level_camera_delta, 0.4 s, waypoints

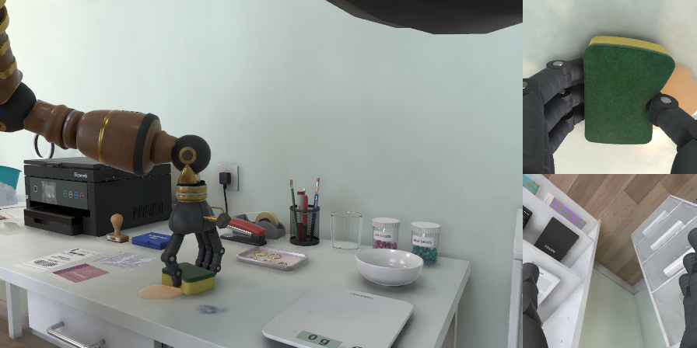R 357 53 144, 0 100 0, -21 0 98, 126, tips 0 -75 145, 23 74 147, 0 74 147, -23 74 147. L -135 274 773, 0 100 0, -67 0 -74, 42, tips 0 36 145, 23 -24 148, 0 -24 147, -23 -23 147. Camera 298, 0 10 99, 100 0 0

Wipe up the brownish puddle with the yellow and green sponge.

R500500500 L481505479500500500485t500493500i500504499m500504499r500503499
